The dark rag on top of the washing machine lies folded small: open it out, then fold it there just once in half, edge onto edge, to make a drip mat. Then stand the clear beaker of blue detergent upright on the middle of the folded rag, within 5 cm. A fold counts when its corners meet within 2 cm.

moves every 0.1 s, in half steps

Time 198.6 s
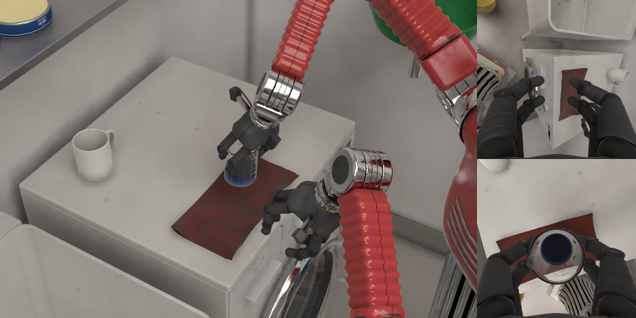C542 R502750530472591530573500568053t519466646i518534647m482537647r482462646e554655574 L520737465458587526426450545039t518528646i518472647m482472647r482528647e557724379

R496528475e471526492
R499534488e474532500
R502530499e482534506
R503522500e487530510
R503510500
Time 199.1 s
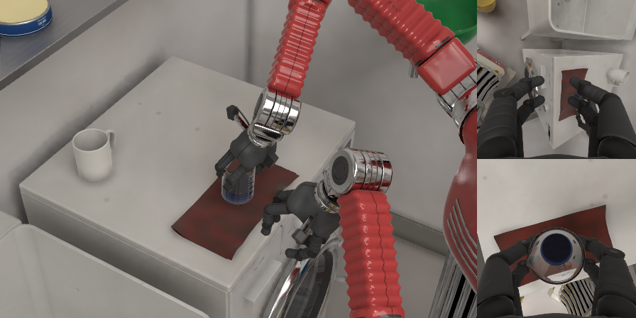C542 R501758527472591530572500569053t519466646i518534647m482537647r482462646e548663574 L520737465458587526426450545039t518528646i518472647m482472647r482528647e557725379

hold
hold
hold
R501500502
R501504502
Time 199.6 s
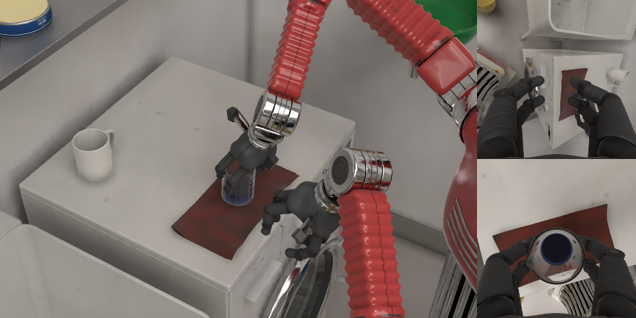C542 R501759527471591529572500569053t519466646i518534647m482537647r482462646e548664574 L520737465458587526426450545039t518528646i518472647m482472647r482528647e557724379

R503508500
R502510499
R502512499
R502510499
R503508500
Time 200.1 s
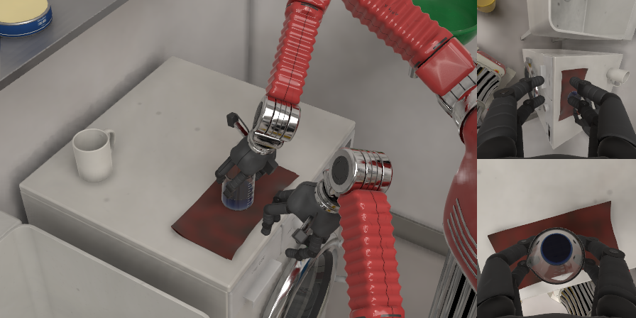C542 R501762527472591529572500569053t519466646i518534647m482537647r482462646e546665573 L520737465458587526426450545039t518528646i518472647m482472647r482528647e557724379

R503506500
hold
hold
hold
R501498502
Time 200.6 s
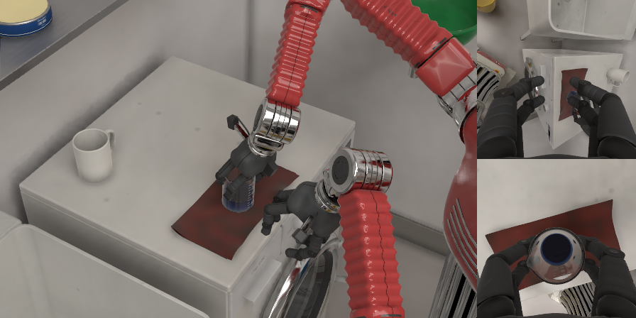C542 R501763527472591529572500569053t519466646i518534647m482537647r482462646e546665573 L520737465458587526426450545039t518528646i518472647m482472647r482528647e557724379

R501500502
hold
Rt499510498r501522496
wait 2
Rt500505499i500489498m500490498r500511499
Rt501500500i500500501m500499500r500501500
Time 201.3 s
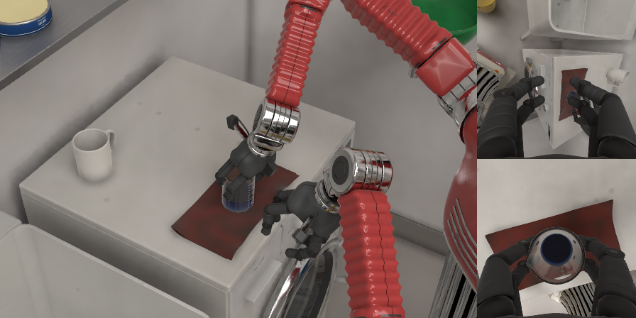C542 R501764527472591529572500569054t519465646i518535647m482537647r482461646e546665573 L520737465458587526426450545039t518528646i518472647m482472647r482528647e557724379

Ri500501500m500501500r500499500
Rt500499500
Ri500500499m500501500
Rt499499500i500501500m500501500r500499500
Rt500495500i500505500m500505500r500496500
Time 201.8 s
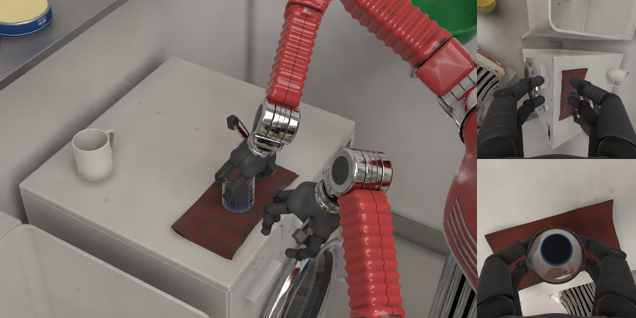C542 R501764527472591529572500569058t519463646i518537647m482539647r482459646e546666573 L520737465458587526426450545039t518528646i518472647m482472647r482528647e557724379

Rt499490500i500511500m500509500r500491500
Rt499487500i500512500m500510500r500489500
R502498499t500489500i500512500m500511500r500489500
Rt500490500i500511500m500510500r500490500
Ri500507500m500506500r500494500
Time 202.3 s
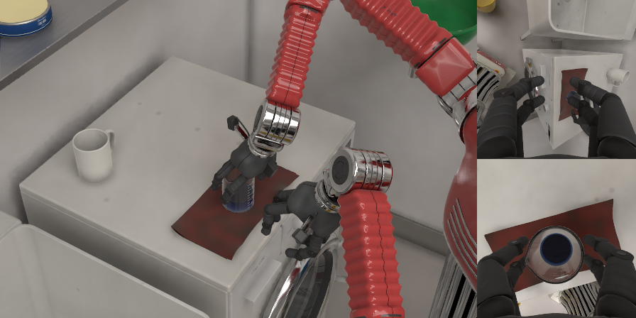C542 R501764527471591529572500569089t519447646i518552647m482553647r482446647e545666573 L520737465458587526426450545039t518528646i518472647m482472647r482528647e557724379

Rr500498500
hold
Rr500501500
hold
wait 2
R506480495
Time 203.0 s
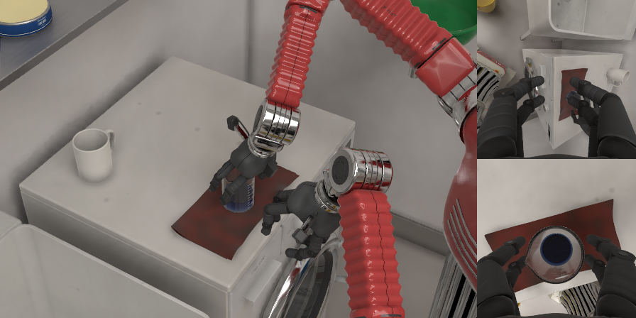C542 R501764527472591529572500569096t518444646i518555647m482555647r482444647e545666573 L520737465458587526426450545039t518528646i518472647m482472647r482528647e557724379

R513462490i500501500m500501500r500499500
R519438482
R524426479499500498500
R527416479498500497500
R529418485495500494500e534476517
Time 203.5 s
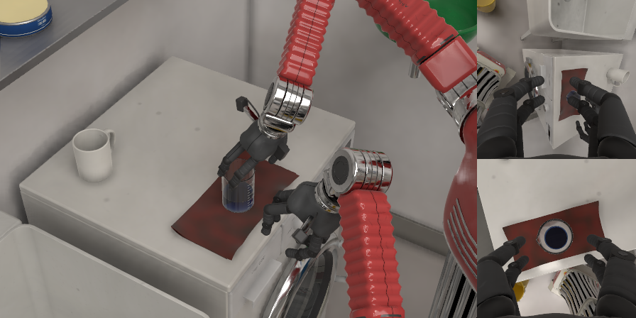C542 R506747522472592528572500569097t518444646i518556647m482556647r482443647e551658574 L520737465458587526426450545039t518528646i518472647m482472647r482528647e557724379

R531416494490500490500e540488532
R531416501486502485500e543496542
R533414507484502482500
R532418508484500482500
R525432506487500487500
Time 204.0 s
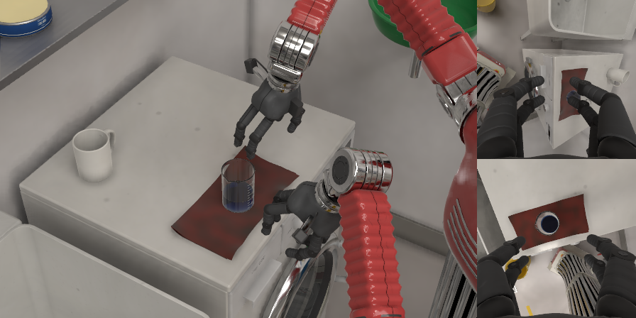C542 R514726523485598516572500569097t518444646i518556647m482556647r482443647e562657584 L520737465458587526426450545039t518528646i518472647m482472647r482528647e557724379

R519450505490500490500
R511474501
R504490502
hold
hold
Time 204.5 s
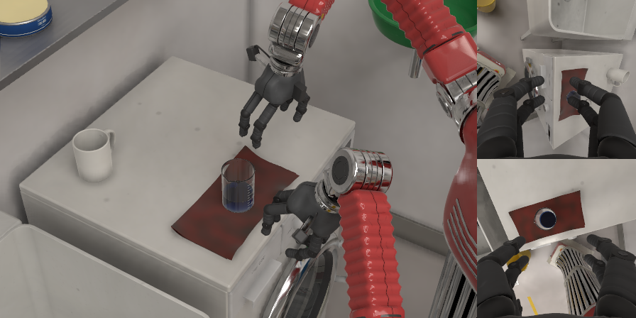C542 R516722523488598513572500569097t518444646i518556647m482556647r482443647e565657586 L520737465458587526426450545039t518528646i518472647m482472647r482528647e557724379

hold
hold
hold
hold
hold
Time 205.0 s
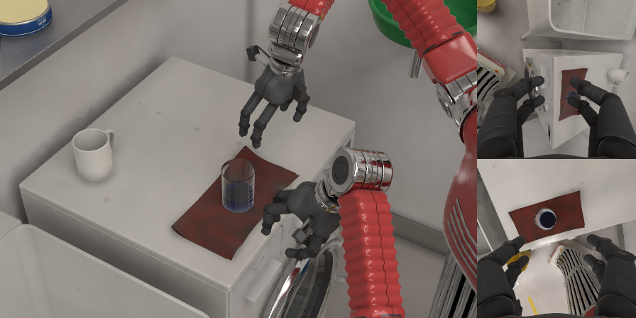C542 R516722523488598513572500569097t518444646i518556647m482556647r482443647e565657586 L520737465458587526426450545039t518528646i518472647m482472647r482528647e557724379

done
